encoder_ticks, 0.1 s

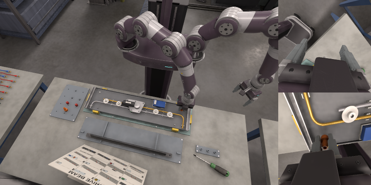R joints -62 57 29 65 -1 29 62, 276 211 71, 0 -1 -100, 0 -100 1, 21. L joints 72 36 22 105 -1 17 51, 168 530 161, -1 -1 -100, 84 54 -1, 90. Torso joints 887. Base. Camera 745 62 1015, -48 -14 -87, -23 97 -2
1347,2692,2382,2792,2042,2377,2755,21,2871,2460,2296,3247,2042,2243,2627,90,887,0,0,2048

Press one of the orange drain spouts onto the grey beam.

1346,2693,2383,2792,2042,2375,2755,0,2871,2461,2296,3246,2042,2244,2626,90,887,0,0,2048
